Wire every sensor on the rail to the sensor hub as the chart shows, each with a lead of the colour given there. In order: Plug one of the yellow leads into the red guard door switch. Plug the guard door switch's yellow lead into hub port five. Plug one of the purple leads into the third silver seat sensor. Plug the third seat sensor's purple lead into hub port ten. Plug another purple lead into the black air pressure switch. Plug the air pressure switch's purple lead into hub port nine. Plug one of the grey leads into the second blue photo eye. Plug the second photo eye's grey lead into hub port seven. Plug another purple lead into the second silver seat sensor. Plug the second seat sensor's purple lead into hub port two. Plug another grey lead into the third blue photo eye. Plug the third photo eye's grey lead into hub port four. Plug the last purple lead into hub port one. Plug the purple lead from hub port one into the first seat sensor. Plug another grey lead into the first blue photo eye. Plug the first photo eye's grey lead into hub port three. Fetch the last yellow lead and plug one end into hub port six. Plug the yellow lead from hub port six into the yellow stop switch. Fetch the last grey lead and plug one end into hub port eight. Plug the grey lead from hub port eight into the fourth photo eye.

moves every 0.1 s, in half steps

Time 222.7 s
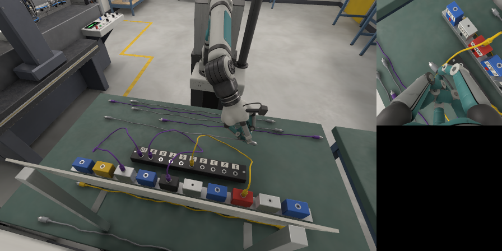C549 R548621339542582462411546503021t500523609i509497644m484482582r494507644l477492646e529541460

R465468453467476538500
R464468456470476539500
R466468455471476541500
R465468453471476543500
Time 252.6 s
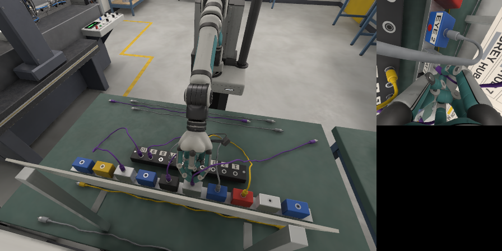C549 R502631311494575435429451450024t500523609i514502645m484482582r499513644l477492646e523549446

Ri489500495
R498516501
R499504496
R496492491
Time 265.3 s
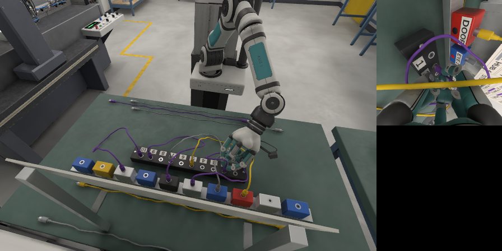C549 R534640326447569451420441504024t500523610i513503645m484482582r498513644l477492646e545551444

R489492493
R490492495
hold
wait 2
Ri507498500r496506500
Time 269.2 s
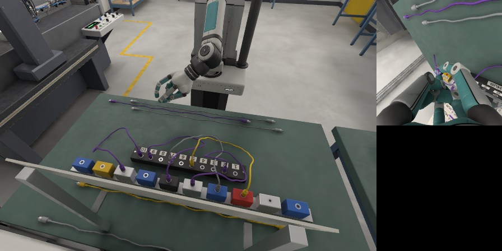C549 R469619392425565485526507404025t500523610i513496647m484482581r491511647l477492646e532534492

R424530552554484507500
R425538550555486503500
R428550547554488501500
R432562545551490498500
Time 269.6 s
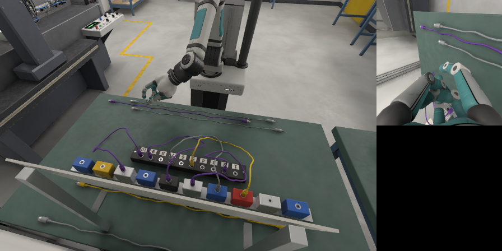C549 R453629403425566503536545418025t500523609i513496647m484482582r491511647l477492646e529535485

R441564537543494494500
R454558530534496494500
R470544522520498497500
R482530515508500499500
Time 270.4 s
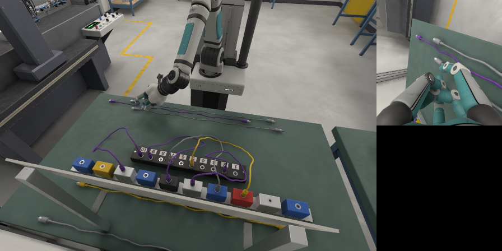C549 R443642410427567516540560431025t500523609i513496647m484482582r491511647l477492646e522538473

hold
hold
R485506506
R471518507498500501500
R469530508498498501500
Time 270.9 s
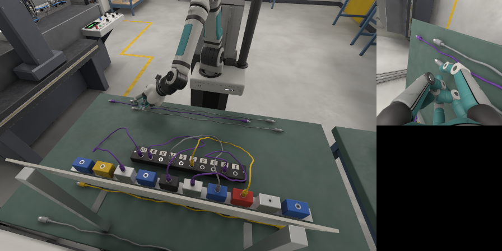C549 R440644411427567516540560431025t500523610i513496647m484482582r491511647l477492646e521538471

R477536507500496500500
R489532504
R497524503
R499512503
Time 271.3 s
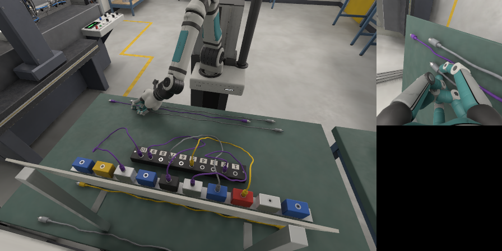C549 R437651411427567515541560431025t500523609i512495647m484482582r491511647l477492646e518540467

Rr501501500
Ri504502501r502503501
Ri506504501r504505501
Ri492507496r509496498
Ri487508491r511491491
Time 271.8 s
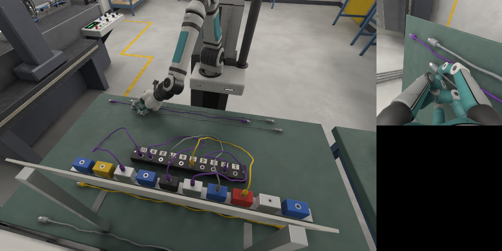C549 R437652411427567515541560431022t500523610i509497645m484482582r494508646l477492646e518540467

Ri489506492r509492492
Ri493505494r507496494
Ri494505496r508497496
Ri494504496
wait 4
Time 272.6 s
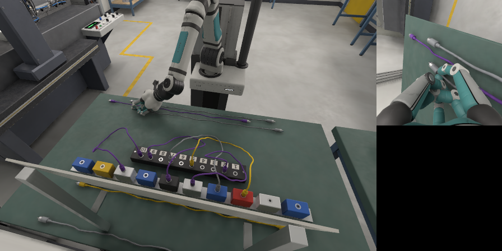C549 R437652411427567515541560431022t500523610i508497644m484482582r494507644l477492646e518540467

R502470499
R503438492500498500500
R508410476503492501500
R513398455505486502500
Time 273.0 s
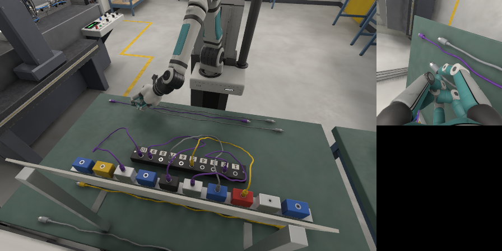C549 R438640409426566513543561433022t500523610i509498644m484482581r494508645l477492646e521538473

R522404428508482503500
R527420408511478502500
R531432394513478501500
R532438392513478501500
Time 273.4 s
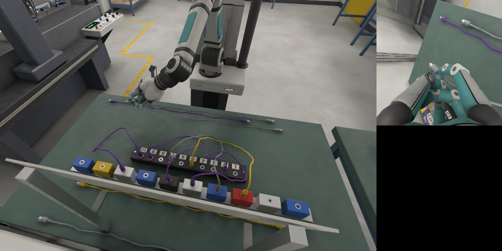C549 R444622389424564507551566445022t500523610i509498644m484482582r494508645l477492646e524538471

R531440390509480501500
R532440392502482499500
R532440392495486498500
R529442391490490495500
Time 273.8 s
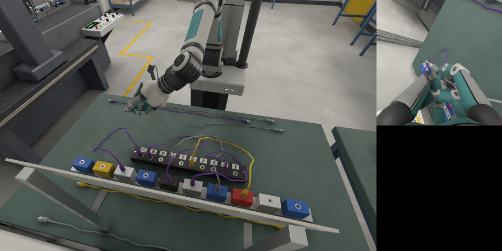C549 R451609364424565499558568455022t500523610i509498644m484482581r494508645l477492646e523542460

R525450392477498490500
R523460402466504485500
R516470423458514480500
R510480447454522475500
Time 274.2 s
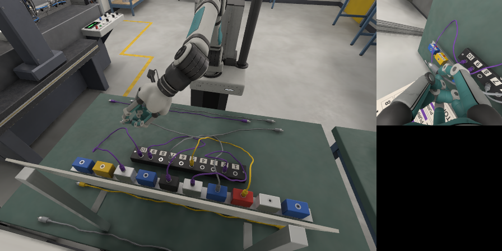C549 R457600342431571487562549439022t500523609i509498644m484482582r494508645l477492646e522547450

R505488462451526473500
R503492469453528473500
R503494473455528472500
R501496474457530471500
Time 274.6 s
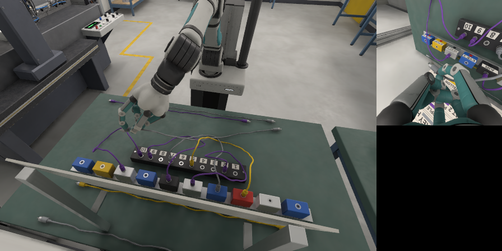C549 R458599334442577474553512416022t500523610i509498644m484482581r495508645l477492646e520548449

R503494475459530471500
R503498475461530470500
R502498476460532468500
R502500476462532467500
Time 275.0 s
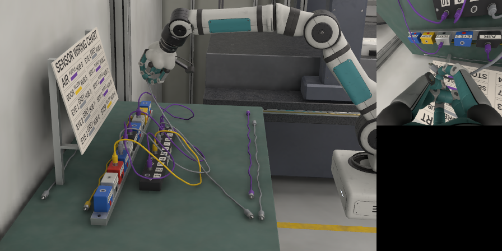C520 R469626706457580542412474459022t500523609i509498644m484482582r495508645l477492646e596576662

R476502493462532532500
R476504493462532530500
R478504493460532530500
R477506491459532528500
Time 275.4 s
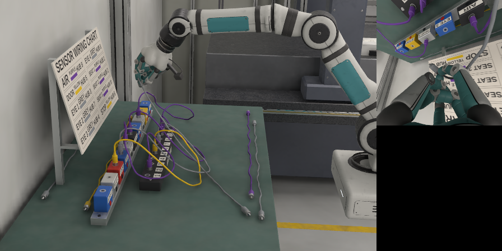C520 R462627704448579531415447493022t500523610i509497644m484482582r495509645l477492646e595577664

R475510492459534526500
R476516493459534524500
R480524494458534522500
R486532495458534520500
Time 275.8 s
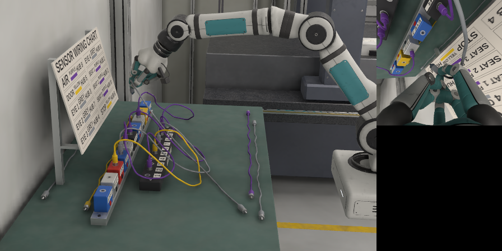C520 R457631702440577521430437533022t500523609i509497644m484482582r495509645l477492646e594578666

R493540496457534518500
R500548498459534516500
R502560500468526512500
R502568501480516509500
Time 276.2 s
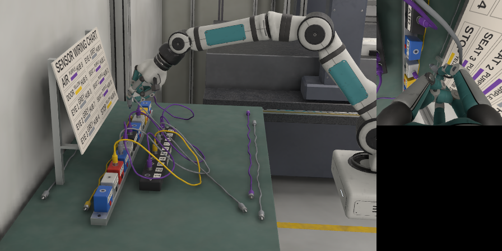C520 R455640701436575514447443563022t500523610i509497644m484482582r495509645l477492646e593578667

R502558501491508504500
R502538500
R502518500
R504506499
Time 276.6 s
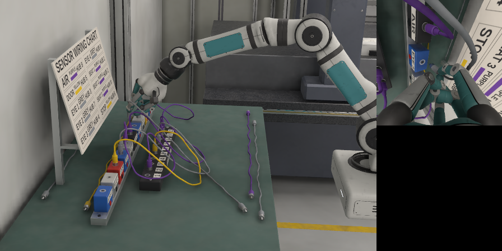C520 R455652701434574513452446569022t500523610i509497644m484482581r495509645l477492646e592579668

R502500501
hold
hold
hold
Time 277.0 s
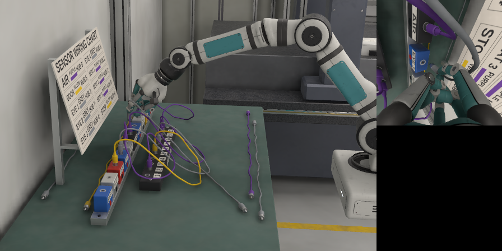C520 R455652701434574513452446569022t500523610i509497644m484482582r495509645l477492646e592580668

R510498500494500499500
R518500500485500497500
R521500503483500496500
R517500504485500497500
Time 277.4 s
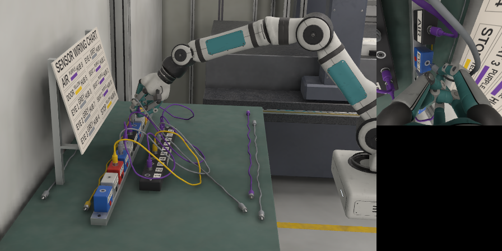C520 R458653701436577506451454574022t500523610i509497644m484482581r495509645l477492646e593579669

R511500502491500498500
R504502499
R502504500
R502506501
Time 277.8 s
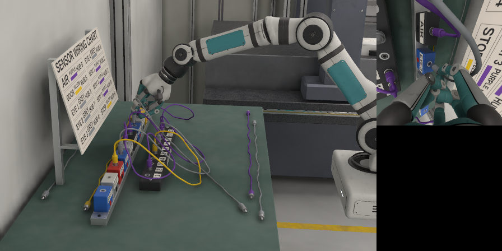C520 R459654700436577504451456575022t500523609i508497644m484482582r495509645l477492646e593579670

R504506501
R504506499
R504508499
R504510499
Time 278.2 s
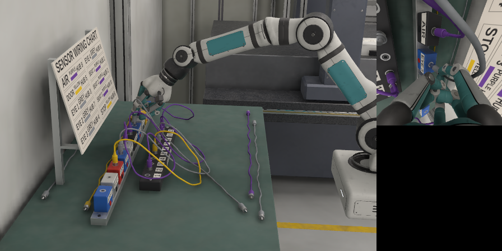C520 R459655700436577504451456575022t500523610i509498644m484482581r496510645l477492646e593579670

R504512501
R504514501
R504516501r504492495
R506518499r503492495
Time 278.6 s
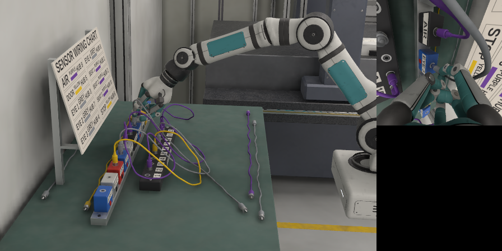C520 R460656700436577504451455575023t500523609i510499644m484482582r498512645l477492646e593579670

R506520499r503491495
R504520501
R504522501i491500495
R506526501
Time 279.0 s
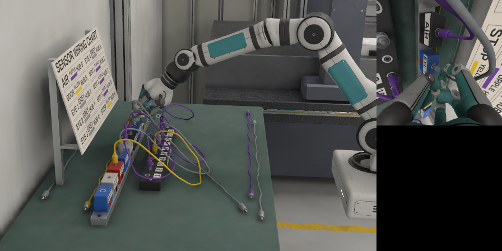C520 R460658700435576504452455575024t500523610i511500644m484482582r498512645l477492646e594579670

R506528501
R504524501
hold
hold
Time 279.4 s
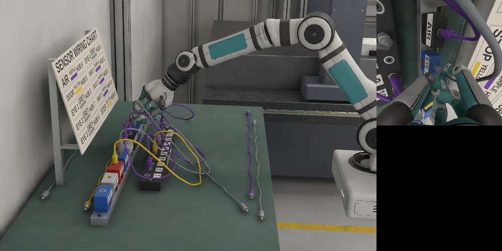C520 R461658700435576504452455575024t500523609i512501644m484482582r499513645l477493646e594579670

hold
R502518500
R496506501
R490494502
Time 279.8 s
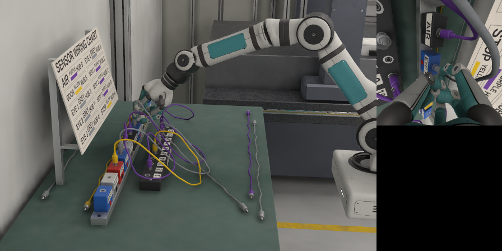C520 R460658700435576504452455575023t500523610i511499644m484482582r498512645l477493646e594579670

R492492502
hold
Ri494505496r506495495
hold
Ri506498500r496506500
hold
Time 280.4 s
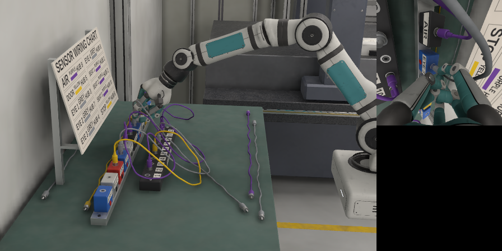C520 R459657700436577504451456575022t500523609i508496643m484482582r495509644l477493646e593579670

Ri506497500r495505500
Ri505498501r496504501
Ri502500502r499500501
Ri498502501r501497501
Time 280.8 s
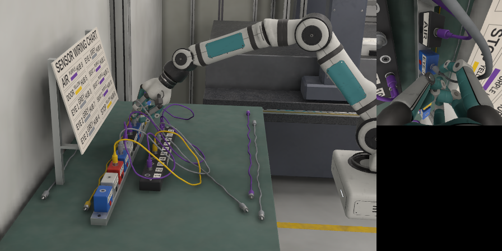C520 R459657700436577504451456575027t500523610i515494644m484482582r490514644l477493646e593579670

R502498501i497502501r502496501
Ri498501501r502498501
Ri500501502r501499501
Rr500500501
hold
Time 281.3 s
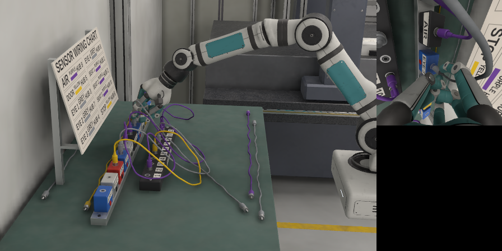C520 R459657700436577504451456575025t500523609i513496646m484482582r492511646l477493646e593579670

hold
R526486496
R553472489498500500500
R580450481490506500500
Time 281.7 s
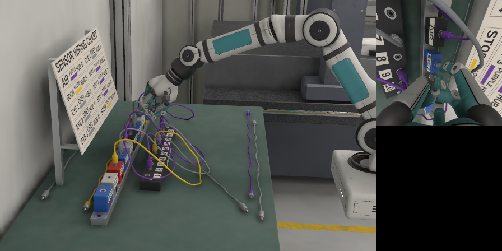C520 R467653699436577503452457576025t500523610i513496646m484482582r492512647l477493646e598576669

R591442470481512498500
R594450445473514492500
R588468421466514488500
R583480408461516485500
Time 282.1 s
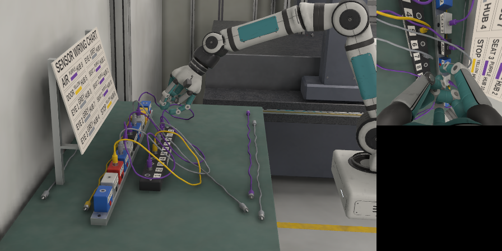C520 R487644685440580493459477588025t500523609i513496646m484482582r492512647l477493646e616567663

R580488403458516481500
R577490399455518476500
R577492399452520472500
R575494400452520470500
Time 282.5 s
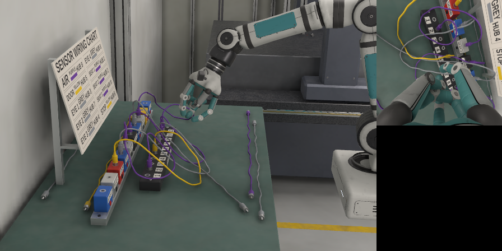C520 R501642665450584476470509595025t500523610i513496646m484482582r492512647l477493646e628563658

R569498401453518468500
R563504401456514463500
R556508398457512459500
R551516395460510454500
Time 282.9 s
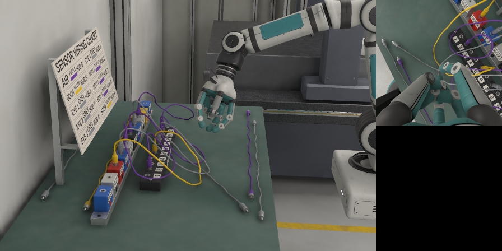C520 R516643643468583454489544589025t500523610i513496646m484482581r492512647l477493646e632563656

R547524394464508453500
R541534398468506450500
R540544400471502447500
R537560405477500446500
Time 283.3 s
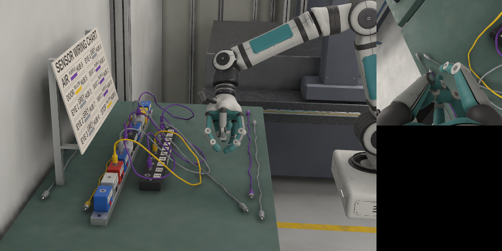C520 R527652617499576435517564575025t500523610i513496646m484482582r492512647l477493646e623564655

R535570415483500446500
R531572433489498453500
R527564448494496465500
R521548466495498479500
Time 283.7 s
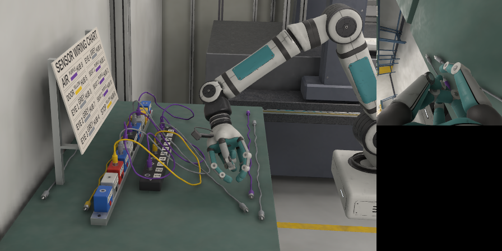C520 R534667603523568430535561571025t500523610i513496646m484482581r492512647l477493646e607570652

R514532480498500490500
R508516492499500496500
R503504497
hold
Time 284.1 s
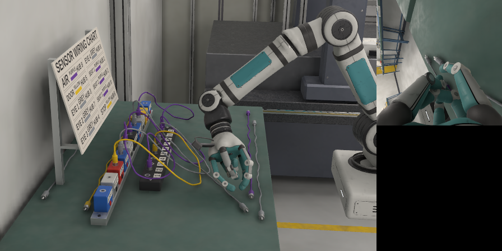C520 R535670601525567430537560570025t500523609i513496646m484482582r492512647l477493646e604571651

hold
R507506486
R512516472499498502500
R513528470
